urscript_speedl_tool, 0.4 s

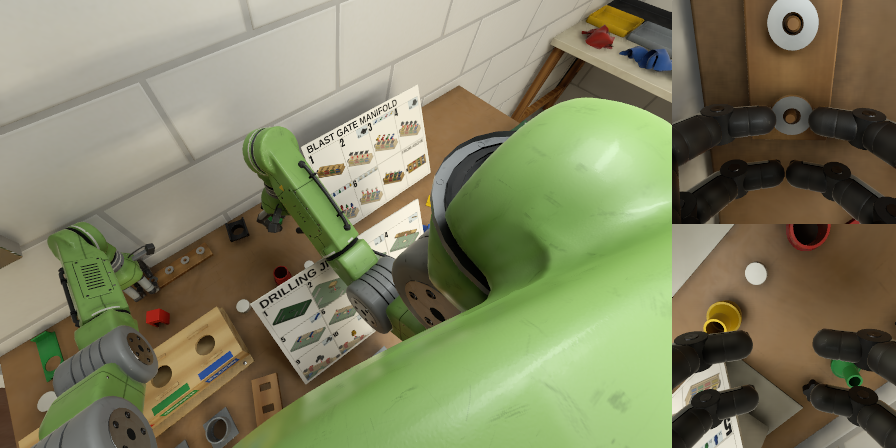R -110 625 361, 0 100 0, -99 0 12, 32, tips 19 -24 131, 18 24 130, -18 23 130, -18 -24 130. L -528 794 269, 0 100 1, 63 1 -78, 17, tips 18 21 131, 18 -12 131, -18 -7 131, -18 9 131. Base. Camera 812, 0 86 50, 100 0 0

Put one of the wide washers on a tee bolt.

speedl(in_tool([0.000, 0.001, 0.000, 0.00, 0.00, 0.00]), a=5) # right
rq_move(191) # right
set_thumb([0.000, 0.000, 0.000]) # right
set_index([0.000, 0.000, 0.000]) # right
set_middle([0.000, 0.000, 0.000]) # right
set_ring([0.000, 0.000, 0.000]) # right
speedl(in_tool([0.000, 0.000, -0.023, 0.00, -0.01, 0.00]), a=5) # left
rq_move(253) # left
set_thumb([0.000, -0.017, -0.005]) # left
set_index([0.000, 0.019, -0.007]) # left
set_middle([0.000, 0.009, -0.008]) # left
set_ring([0.000, -0.007, -0.008]) # left
set_base([0.000, 0.000, 0.000])
